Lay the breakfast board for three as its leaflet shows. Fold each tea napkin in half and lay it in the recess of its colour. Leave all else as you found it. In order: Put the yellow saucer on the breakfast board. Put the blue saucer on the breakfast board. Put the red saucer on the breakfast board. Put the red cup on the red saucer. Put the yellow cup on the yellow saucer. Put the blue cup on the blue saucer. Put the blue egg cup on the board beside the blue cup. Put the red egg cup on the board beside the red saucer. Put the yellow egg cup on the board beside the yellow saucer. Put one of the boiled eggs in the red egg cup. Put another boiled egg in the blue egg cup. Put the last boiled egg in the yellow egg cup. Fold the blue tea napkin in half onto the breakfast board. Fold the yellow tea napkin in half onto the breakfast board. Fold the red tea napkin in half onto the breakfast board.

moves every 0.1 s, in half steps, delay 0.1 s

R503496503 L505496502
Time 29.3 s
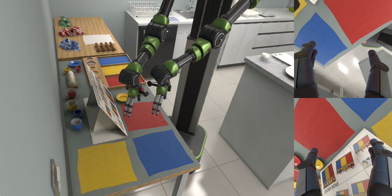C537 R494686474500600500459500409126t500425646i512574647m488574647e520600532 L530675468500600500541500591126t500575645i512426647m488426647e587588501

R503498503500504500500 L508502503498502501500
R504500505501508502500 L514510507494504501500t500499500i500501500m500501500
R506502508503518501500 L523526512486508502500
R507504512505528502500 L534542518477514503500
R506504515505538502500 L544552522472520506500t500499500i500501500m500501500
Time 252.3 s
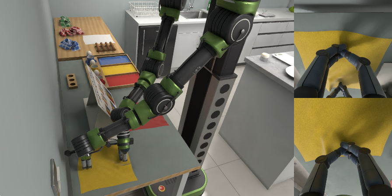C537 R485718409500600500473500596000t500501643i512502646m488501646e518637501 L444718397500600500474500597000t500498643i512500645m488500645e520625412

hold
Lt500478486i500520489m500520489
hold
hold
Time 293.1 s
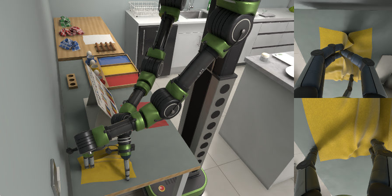C537 R487718401500600501472499596126t500425646i512575646m488575646e516631491 L447710395500600500472500596000t500504641i512493644m488492644e528631414

Ri500497501
hold
hold
hold
hold
Rt500504501
Ri500497501
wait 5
Rm500495502
hold
hold
Ri500496502
hold
hold
hold
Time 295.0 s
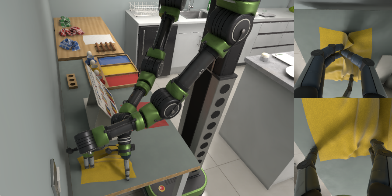C537 R487718401500600501472499596126t500425645i512574647m488574647e516631491 L447710395500600500472500596000t500504641i512493644m488492644e528631414

hold
hold
Rt500505502
Ri500496501
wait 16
Ri500497502m500494502
Rt500505503
hold
Ri500497501
Rt500504502m500496501
hold
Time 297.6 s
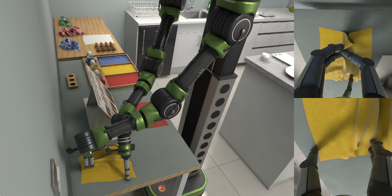C537 R487718401500600501472499596126t500425646i512574647m488573647e516631491 L447710395500600500472500596000t500504641i512493644m488492644e528631414

Rt500504501
Rm500497501
hold
Rt500504501
Rm500498501
Ri500497500
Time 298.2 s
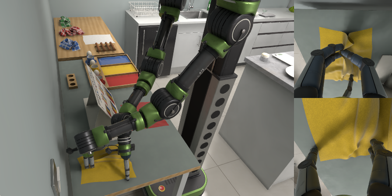C537 R487718401500600501472499596126t500425645i512574646m488573647e516631491 L447710395500600500472500596000t500504641i512493644m488492644e528631414

R502504506t500503501m500497501
R503500507t500506502i500495501m500495501
R503494507t500512504i500491503m500490503
R503482507t500522506i500484505m500483505 L500496504
R503474507t500530505i500479504m500477504
R503468512t500525503i500482503m500481503 L501496506
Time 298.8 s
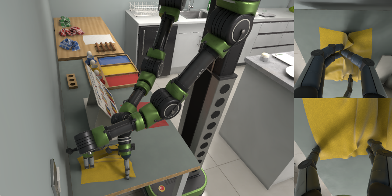C537 R487717401500600501472499596106t500439650i512562650m488562650e517633493 L447710395500600500472500596000t500504641i512493644m488492644e528631414

R500470515t500517500i500487501m500487500 L501496506
R496478521500502500500t500510498i500491499m500491499
R494488527t500507497i500493498m500493498
R493496529500504500500t500507497i500493498m500493498 L500498504
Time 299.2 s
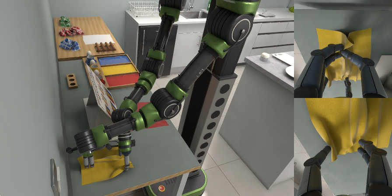C537 R487713404500600501472499596065t500462650i512545651m488543651e518635497 L447710396500600500472500596000t500504641i512493644m488492644e528631415

R493498529t500505497i500494498m500495498
R493498529t500499498i500498498m500499498 L501498506
R495498528500502500500t500497498i500497498m500498498 L501498506
R495498528t500496498i500498498 L501498506
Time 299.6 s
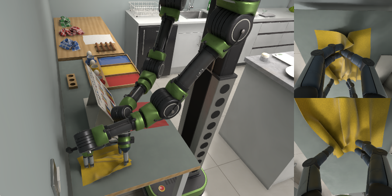C537 R486713408500600501474499596054t500467647i512538649m488538649e519637500 L447710396500600500472500596000t500504641i512493644m488492644e528631415

R496500526500502500500t500503499
R496504521500502500500t500508499i500497499m500497499 L498498505
R497512519t500502500 L498498505
R497518512t500503499i500496499m500496499
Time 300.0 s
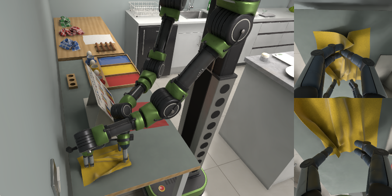C537 R485713412500600501475499597051t500467646i512536647m488536647e519639504 L447710396500600500472500596000t500504641i512493644m488492644e527631415

R499522507t500497500i500497500m500497500 L501498506
R500524504t500498500
R501522502
R501518502 L502496504
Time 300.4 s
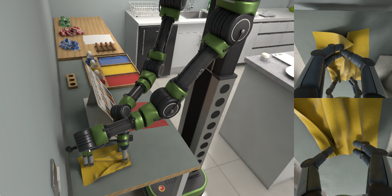C537 R484717413500600501475499597048t500467645i512532646m488532647e519639504 L446710397500600500472500596000t500504641i512493644m488492644e527631415

R501512502
hold
hold
hold
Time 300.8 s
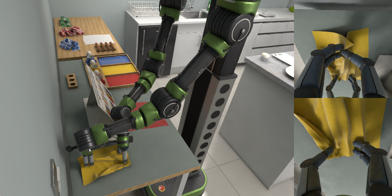C537 R484718413500600501475499597047t500468645i512532647m488532647e519639503 L446710397500600500472500596000t500504641i512493644m488492644e527631415

Rt500498501
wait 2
L500500500
Rt500497501
hold
Ri500499500
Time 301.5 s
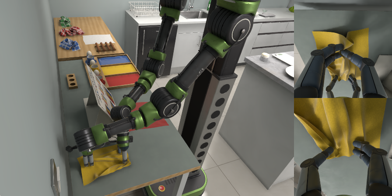C537 R484718413500600501475499597047t500468645i512532647m488532647e519639503 L446710397500600500472500596000t500504641i512493644m488492644e527631415

L503498501
hold
Rt500496501
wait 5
R501508497t500493501i500502500m500503500
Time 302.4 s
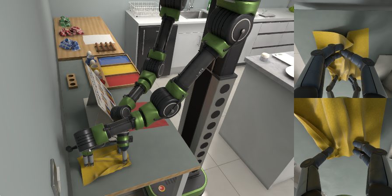C537 R484718413500600500475500597047t500468645i512532647m488532647e519639503 L446710397500600500472500596000t500504641i512493644m488492644e527631415

R503508492t500490501i500504500m500505500 L502500499
R505508487t500481501i500514500m500515500 L501500497
R508508483t500487501i500506500m500507500 L503500497
R508508483t500480500i500513500m500514500 L503498497
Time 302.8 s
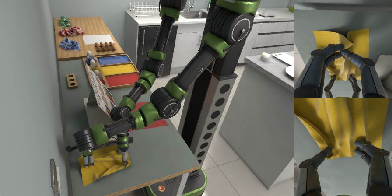C537 R484718411500600500475500597064t500459646i512541647m488541647e518638501 L446710397500600500472500596000t500504641i512493644m488492645e527631415

R508508483t500485500i500508500m500509500
R508508483t500476498i500516499m500516499 L503500497
R509508485t500484498i500512499m500512499 L505500496
R509506485t500479496i500519498m500519498
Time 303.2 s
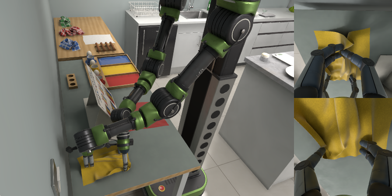C537 R485718407500600501475499597097t500439645i512553646m488554646e517636498 L447710396500600500472500596000t500504641i512493644m488492645e527631415

R510506487t500496499i500517498m500516498 L504500498
R508504488t500496501i500523497m500522497 L504500498
R508502488t500503502i500517497m500507499
R507502486t500493502i500514498m500505501 L504498498
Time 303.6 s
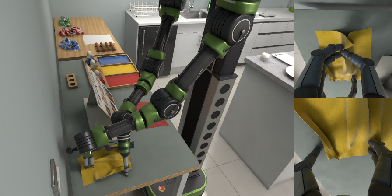C537 R486718405500600501475499597125t500433645i512576644m488575644e517634495 L447710395500600500472500596000t500504641i512493644m488492645e528631414

R506502484t500493501i500501502m500500502
R505504487t500491500i500496503m500500502
Rt500491498i500493503
Rt500491497
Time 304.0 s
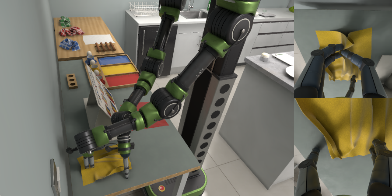C537 R487718403500600500475500597126t500428647i512577645m488575646e517633494 L447710395500600500472500596000t500504641i512493644m488492645e527631414

Rt500493497i500498501m500498501
Ri500498501
Ri500497501m500496501
Rt500499499m500496502
Ri500497502m500496502
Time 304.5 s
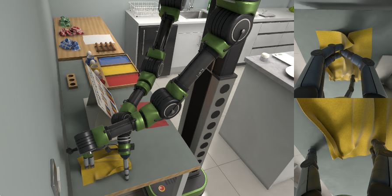C537 R487719402500600501475499597126t500421645i512576646m488576645e516633493 L447710395500600500472500596000t500504641i512493644m488492645e528631414

Rt500501499i500497502m500496502
Rm500495502
Rt500502500i500496501
Rm500494502
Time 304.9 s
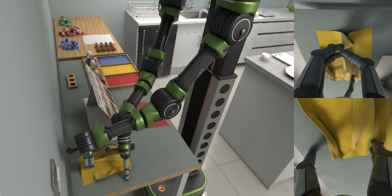C537 R487719402500600502475498597126t500422644i512576646m488576646e516632492 L447711395500600500472500596000t500504641i512493644m488492645e528631414

Rt500503501
Rt500503502i500496502
Rt500504502
Ri500496502m500495502
Rt500504502
Rt500504502
Rm500495502
Rt500505502i500495501
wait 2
Rt500505502
hold
Ri500498501
hold
Rt500505502
hold
Ri500498501
Rm500495502
Ri500499501
hold
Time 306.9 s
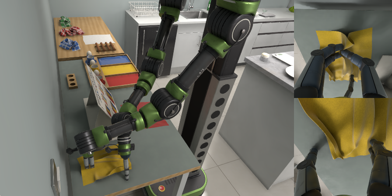C537 R487718402500600501475499597126t500425645i512573647m488574647e516632492 L447711395500600500472500596000t500504641i512493644m488492645e528631414

hold
Rt500504502
Rm500496502
hold
Ri500499500
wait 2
Ri500500501
Ri500500501
Rt500503501i500499500m500497501
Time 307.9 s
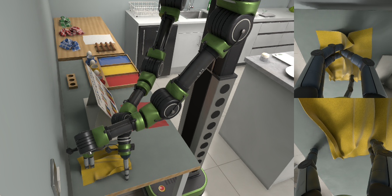C537 R487718402500600501475499597126t500426646i512574647m488574647e516632492 L447711395500600500472500596000t500504641i512493644m488492645e528631414

Ri500500499
hold
hold
hold
Rm500497501
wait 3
Rt500502501m500497500
hold
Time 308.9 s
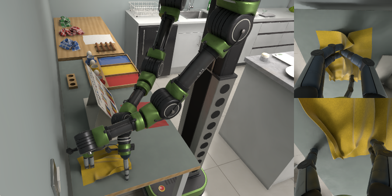C537 R487718402500600501475499597126t500425646i512574646m488574647e516632492 L447711395500600500472500596000t500504641i512493644m488492645e528631414

hold
hold
Ri500501500m500498501
Rt500503501
hold
Rm500498502
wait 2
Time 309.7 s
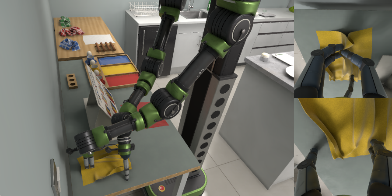C537 R487718402500600501475499597126t500425646i512574646m488574647e516632492 L447711395500600500472500596000t500504641i512493644m488492645e528631414

Rm500498501
hold
hold
Ri500499500
Rt500502500m500499500
hold
Rt500501501
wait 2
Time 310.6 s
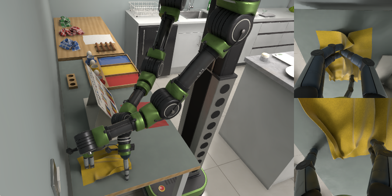C537 R487718402500600501475499597126t500425645i512574646m488573647e516632492 L447711395500600500472500596000t500504641i512493644m488492645e528631414

Rt500502501
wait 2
Rm500500501
Rm500500501
R502500506m500499500
R503496507m500500499
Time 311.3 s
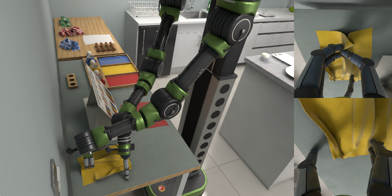C537 R487718402500600501475499597126t500425646i512574646m488574647e516632492 L447711395500600500472500596000t500504641i512493644m488492645e528631414

R503488507t500501500
R503476507t500502500i500499500m500500499
R502466506
R501460506t500501499i500497500m500497500
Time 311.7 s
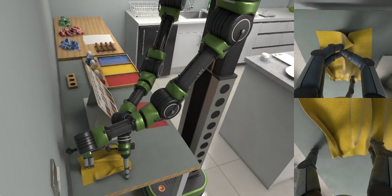C537 R487716402500600501475499597126t500427646i512573646m488573646e517634494 L447711395500600500472500596000t500504641i512493644m488492645e528631414

R500460511t500504499i500495500m500494500 L501500502
R499464518t500507500i500493500m500492500
R496468521t500512500i500488500m500488500 L499498503
R495474524t500512500i500488500m500488500
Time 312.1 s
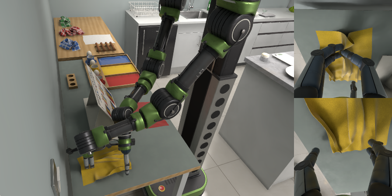C537 R487710404500600501475499597116t500433646i512566647m488565647e518636498 L447711395500600500472500596000t500504641i512493644m488492645e527631414

R496480526t500511500i500488500m500488500
R497488528t500511500i500488500m500488500 L502496506
R497494528t500512500i500488500m500488500
R494500527t500511500i500488500m500488500 L501496506
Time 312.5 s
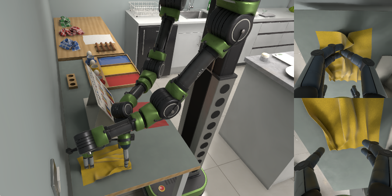C537 R486707408500600501475499597086t500447646i512551647m488550647e519638502 L447711395500600500472500596000t500504641i512493644m488492645e527631414

R495502524t500511500i500488500m500488500 L501498506
R495506524t500512500i500488500m500488500
R496512521t500512500i500488500m500489500 L501498506
R496518517t500505500i500495500m500495500 L499496507
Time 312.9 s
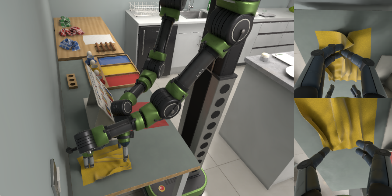C537 R485708412500600501475499597058t500461646i512537647m488536647e520640505 L447711396500600500472500596000t500504641i512493644m488492645e527631415

R498524512t500505500i500495500m500496500
R501528506t500504499m500497499
R502530504t500502500i500498500m500498500 L500496504
R501530502t500504499i500497499m500497500 L500496504
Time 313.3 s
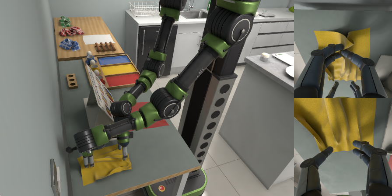C537 R484712413500600501475499597046t500468645i512531647m488531646e520640505 L446710396500600500472500596000t500504641i512493644m488492645e527631415

R499528503t500501500i500499500m500500501 L501496506
R499526503t500500501 L501498506
R499522503t500499500i500501500m500501500 L500498504
R501516502t500499500 L500498504
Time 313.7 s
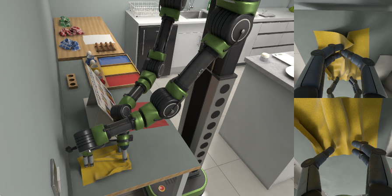C537 R484717413500600502475499597044t500469646i512530647m488531647e519639504 L446710397500600500472500596000t500504641i512493644m488492645e527631415

hold
hold
L501498502
Rm500499500
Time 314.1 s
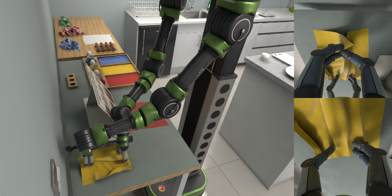C537 R484718413500600501475499597044t500470645i512531646m488531646e519639503 L446710397500600500472500596000t500504641i512493644m488492645e527631415

Rt500498501
R502506504
hold
Rt500501500i500499500
Rt500507499i500494499m500494499
Rt500513497i500490498m500490498
Rt500516496i500488498m500487498
hold
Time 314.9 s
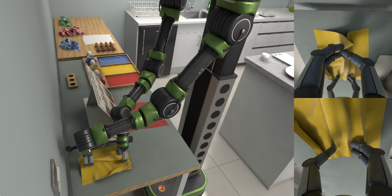C537 R484718413500600501475499597028t500479643i512522645m488526645e519639503 L446710397500600500472500596000t500504641i512493644m488492645e527631415

R502504504t500504500i500496500m500493500
Rt500499502i500499501m500495500
Rt500497502i500501501
Rm500496501
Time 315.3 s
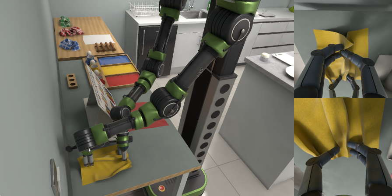C537 R484718413500600502475498597021t500483643i512519645m488524645e518639503 L446710397500600500472500596000t500504641i512493644m488492645e527631415

Rt500495502i500503501m500498501
Rt500492502i500505501m500500501
Rt500492502i500506501m500501501
Rt500491502
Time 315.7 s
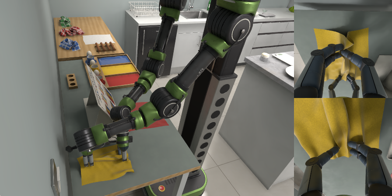C537 R484718413500600502475498597026t500480644i512522646m488525646e518639503 L446710397500600500472500596000t500504641i512493644m488492645e527631415

Rt500491502i500504501m500501501
Rt500496502i500500501m500498501
Rt500499501m500499500
Rt500504499i500497499m500496499
Rt500506499i500495499m500495499
Rt500509497i500493498m500492498
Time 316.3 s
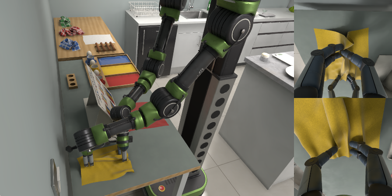C537 R484718413500600501475499597027t500479645i512523646m488524646e518639503 L446710397500600500472500596000t500504641i512493644m488492645e527631415

Rt500513495i500489497m500489497
Rt500518492i500486495m500483495
Rt500514494i500488496m500483495
Rt500508498i500492498m500488497
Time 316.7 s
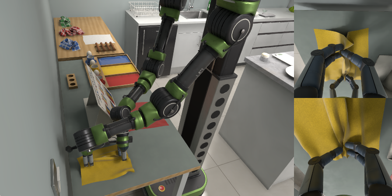C537 R484719413500600502475499597000t500495638i512510642m488513643e518639503 L446710397500600500472500596000t500504641i512493644m488492645e527631415

Rt500502501i500497500m500494499
R503500503t500498503i500500502m500498501
Rt500496503i500502502m500500501
Rt500495503i500503502m500501502
Rt500495503m500502502
